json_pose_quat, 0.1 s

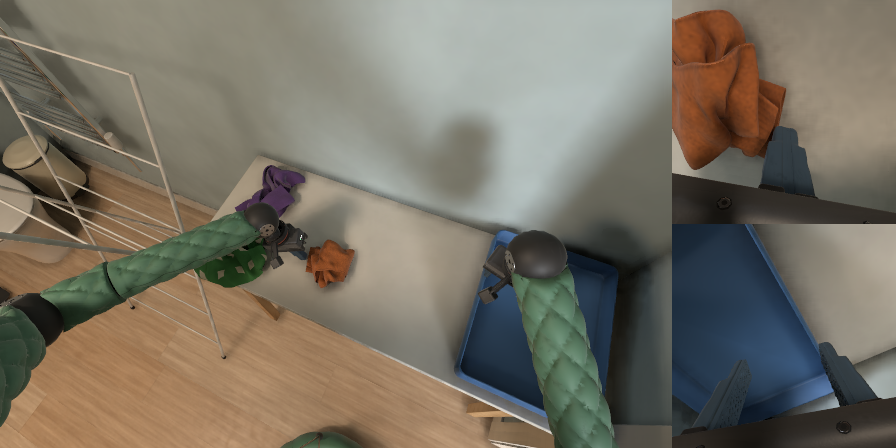R 739 -210 186, 17 -5 -99, 28 96 0, 66. L 669 295 22, 10 -33 -94, -27 90 -34, 0. Base. Camera 368 -44 953, 41 27 -87, 43 -90 -8
{"right": {"position": [0.739, -0.210, 0.186], "rotation": [0.085, 0.142, 0.986, -0.012], "gripper": 0.066}, "left": {"position": [0.669, 0.295, 0.022], "rotation": [0.025, -0.145, 0.974, -0.171], "gripper": 0.000}, "base": [0.000, 0.000, 0.000]}

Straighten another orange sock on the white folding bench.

{"right": {"position": [0.738, -0.210, 0.186]}, "left": {"position": [0.670, 0.291, 0.024]}}
